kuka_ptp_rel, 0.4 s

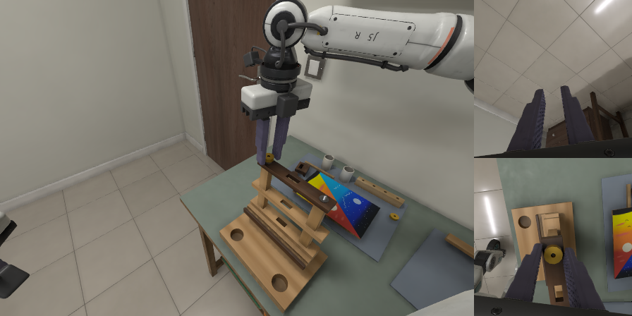R joints 114 45 -100 98 -72 95 48, 458 -222 1087, -1 0 -100, 8 -100 0, 32. L joints 114 58 -111 135 -103 97 -35, 387 307 1013, 27 36 -89, -92 36 -13, 24. Torso joints 399. Base. Head -20 40. Camera 150 -29 1378, 72 -26 -64, -34 -94 0

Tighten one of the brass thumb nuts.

R: PTP_REL {A1 -2.62, A2 0.14, A3 3.75, A4 0.13, A5 -1.91, A6 2.12, A7 -48.62}
L: PTP_REL {A1 0.13, A2 -0.01, A3 0.11, A4 -0.03, A5 0.19, A6 0.10, A7 -0.07}
SET_torso({t1 -1.1})
